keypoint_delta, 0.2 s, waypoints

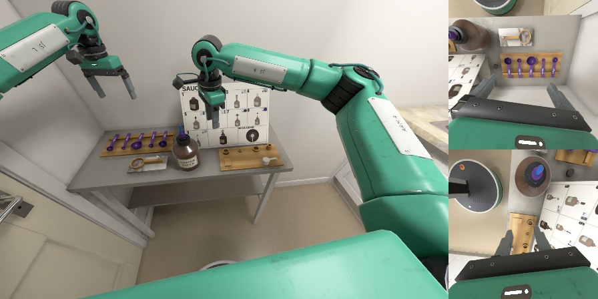R -42 314 446, 0 100 1, -43 -1 90, 46. L -390 254 522, 0 100 0, -100 0 8, 110. Camera 547, 0 72 69, 100 0 0

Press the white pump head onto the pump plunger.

R538518500500499497504501499 L500500500
